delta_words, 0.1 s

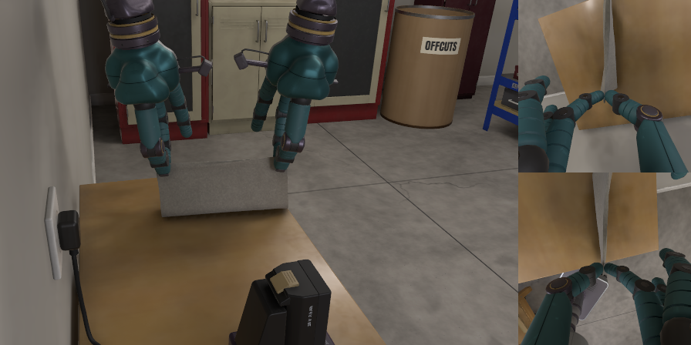R 60 394 933, -14 99 9, -9 -11 99, 0, tips 0 -17 233, 37 129 230, 0 11 236, -37 128 230. L -172 410 924, 14 99 10, 6 10 -99, 0, tips 0 15 232, 37 -129 231, 0 -13 236, -37 -128 230. Camera 1389, 2 42 91, 100 -4 0

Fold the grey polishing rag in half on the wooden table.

R right 1 down 4 near 15 tipaway 0 open 1t500508497i500499499m500489496r500500500 L down 3 near 12 tipaway 0t500493497i500501500m500511495r500501500
